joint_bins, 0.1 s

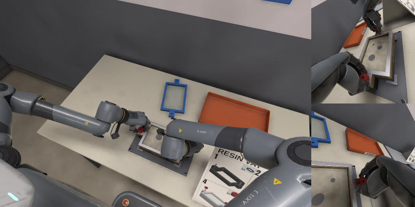R joints 95 58 -113 122 -128 76 -47, 443 -173 944, 0 0 -100, 78 -62 0, 18, tips 16 29 123, 25 63 124, 6 63 124, -13 42 57. L joints 54 69 -87 131 33 -39 47, 444 63 944, -1 0 -100, -65 76 1, 18, tips 17 -29 123, 25 -64 124, 6 -64 124, -13 -42 57. Torso joints 747. Base. Camera 156 -164 1699, 50 24 -83, 39 -92 -3

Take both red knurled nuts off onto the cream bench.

133 138 119 135 111 104 104 8 128 128 128 128 128 128 128 128 128 128 128 128 122 118 130 129 112 98 164 9 128 128 128 128 128 128 128 128 128 128 128 128 128 128 128 128
